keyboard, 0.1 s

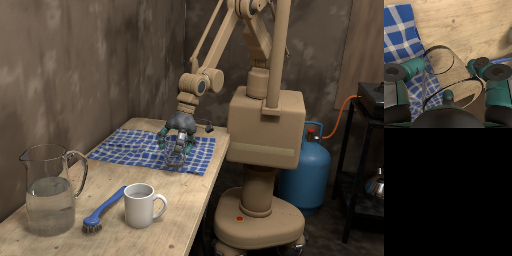R -37 490 1120, -23 93 -29, -75 -36 -55, 73, tips 0 -50 119, 38 22 119, -40 23 119. Camera 592, 1 35 94, 100 -4 0

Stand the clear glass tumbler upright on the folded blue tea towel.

> a2 w22 e1 x15
